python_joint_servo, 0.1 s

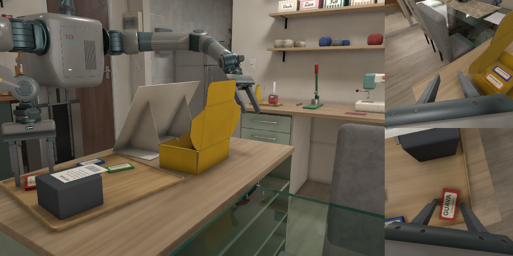R joints 91 75 -122 127 66 -65 88, 420 -423 19, 6 -4 -100, -50 -87 0, 75. L joints 95 45 -113 87 84 -27 19, 811 238 167, 58 -39 -72, -51 -86 5, 56. Torso joints 699. Base. Camera 1233 -872 345, -52 83 -21, 85 53 0
right.servo_j([1.587, 1.310, -2.130, 2.216, 1.145, -1.140, 1.534])
right.gripper.move(0.075)
left.servo_j([1.659, 0.789, -1.966, 1.525, 1.460, -0.477, 0.334])
left.gripper.move(0.056)
torso.move(0.699)
base.move(0.000, 0.000, 0.000)

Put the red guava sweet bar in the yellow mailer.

right.servo_j([1.587, 1.308, -2.130, 2.214, 1.147, -1.140, 1.534])
right.gripper.move(0.040)
left.servo_j([1.659, 0.789, -1.965, 1.524, 1.462, -0.476, 0.331])
